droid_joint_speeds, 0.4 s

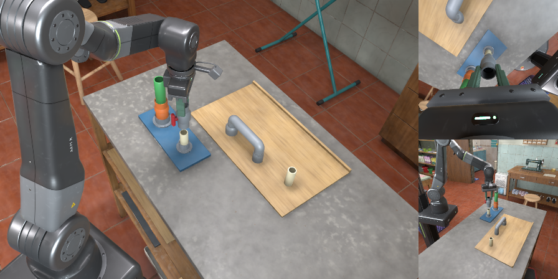R joints -13 27 89 0 64 75, 516 35 191, 0 -1 -100, -89 -46 0, 32. Torso joints 447. Base. Camera -35 -462 958, 51 37 -77, 62 -79 3

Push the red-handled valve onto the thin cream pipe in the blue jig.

[0.00, 0.02, 0.02, 0.00, -0.04, 0.00, 0.80, 0.000, 0.000, 0.000, 0.000]
